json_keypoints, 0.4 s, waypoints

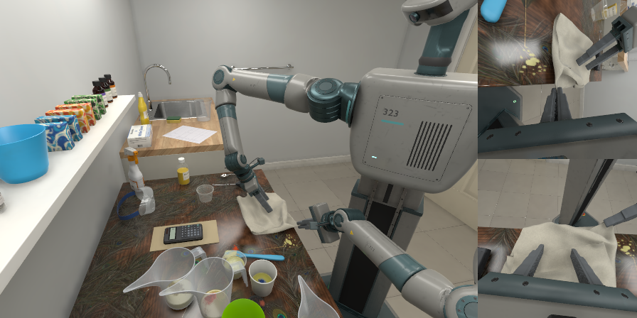R 66 -425 825, -33 42 -85, 78 63 0, 70. L 107 -251 825, -37 -64 -67, -33 -58 74, 3. Camera 862 -38 1508, -73 -50 -46, -56 83 0
{"right": {"points": [105.8, -475.0, 926.0, 30.7, -453.2, 824.5, 100.5, -396.9, 824.6]}, "left": {"points": [151.6, -174.1, 905.3, 103.6, -258.0, 833.3, 111.2, -244.7, 816.3]}}

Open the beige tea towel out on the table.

{"right": {"points": [91.6, -465.2, 926.7, 19.3, -437.7, 824.7, 93.3, -387.0, 825.3]}, "left": {"points": [155.5, -165.3, 905.6, 107.1, -249.8, 834.4, 115.5, -235.2, 815.7]}}
